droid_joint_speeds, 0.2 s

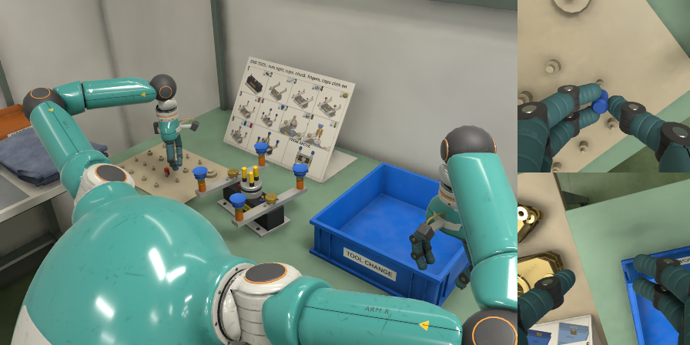R joints 107 111 -53 118 118 -105 -42, 368 -380 183, 0 0 -100, 15 99 0, 51, tips 0 -34 145, 12 34 147, -12 34 147. L joints 95 113 -67 113 -73 85 -111, 409 445 68, 0 0 -100, -71 -71 0, 5, tips 0 11 145, 12 -10 147, -12 -11 146. Torso joints 381. Camera -286 -602 774, 60 61 -52, 69 -72 -4

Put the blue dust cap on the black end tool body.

[0.00, -0.01, 0.00, -0.01, 0.00, 0.00, 0.00, 0.60, 0.000, 0.000, 0.000, 0.000, 0.000, 0.000, 0.000, 0.000, 0.000, 0.26, -0.26, 0.40, 0.12, 0.12, 0.53, 0.04, 1.00, 0.000, 0.000, 0.000, 0.000, 0.000, 0.000, 0.000, 0.000, 0.000, 0.000]
